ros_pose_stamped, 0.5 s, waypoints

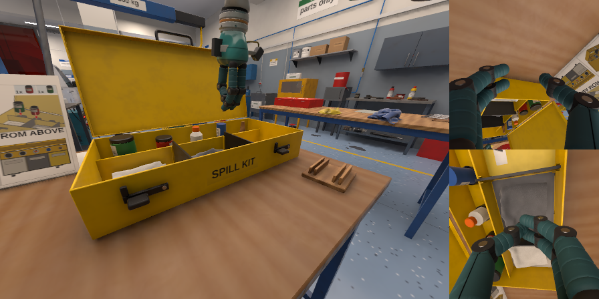R 507 -289 1042, 14 -1 -99, -99 9 -14, 0, tips 0 -3 145, 12 2 146, -12 4 146. L 443 218 1036, 36 -22 -91, 88 42 25, 40, tips 0 29 146, 12 -28 147, -12 -28 146. Base. Head -35 22. Camera 184 -53 1079, 76 -53 -38, -57 -82 0
right_pose: {position: {x: 0.5075, y: -0.2888, z: 1.0420}, orientation: {x: -0.671, y: 0.738, z: -0.050, w: 0.046}}
right_gripper: {position: 0.0000}
right_thumb: {thumb_x: 0.0000, thumb_y: -0.0028, thumb_z: 0.1448}
right_index: {index_x: 0.0115, index_y: 0.0025, index_z: 0.1455}
right_middle: {middle_x: -0.0115, middle_y: 0.0036, middle_z: 0.1464}
left_pose: {position: {x: 0.4428, y: 0.2175, z: 1.0357}, orientation: {x: 0.540, y: 0.813, z: 0.007, w: 0.217}}
left_gripper: {position: 0.0399}
left_thumb: {thumb_x: 0.0000, thumb_y: 0.0293, thumb_z: 0.1456}
left_index: {index_x: 0.0115, index_y: -0.0279, index_z: 0.1465}
left_middle: {middle_x: -0.0115, middle_y: -0.0277, middle_z: 0.1464}
base: {forward: 0.0000, left: 0.0000, turn_left: 0.000}
head: {pan: -0.610, tilt: 0.386}

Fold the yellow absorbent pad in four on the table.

right_pose: {position: {x: 0.5075, y: -0.2888, z: 1.0420}, orientation: {x: -0.672, y: 0.737, z: -0.053, w: 0.050}}
right_thumb: {thumb_x: 0.0000, thumb_y: 0.0023, thumb_z: 0.1418}
right_index: {index_x: 0.0115, index_y: -0.0013, index_z: 0.1442}
right_middle: {middle_x: -0.0115, middle_y: -0.0010, middle_z: 0.1444}
left_pose: {position: {x: 0.4427, y: 0.2171, z: 1.0357}, orientation: {x: 0.544, y: 0.810, z: 0.006, w: 0.217}}
left_gripper: {position: 0.0408}
left_thumb: {thumb_x: 0.0000, thumb_y: 0.0298, thumb_z: 0.1454}
left_index: {index_x: 0.0115, index_y: -0.0281, index_z: 0.1462}
left_middle: {middle_x: -0.0115, middle_y: -0.0281, middle_z: 0.1465}
base: {forward: -0.0011, left: 0.0123, turn_left: -0.005}
head: {pan: -0.609, tilt: 0.387}
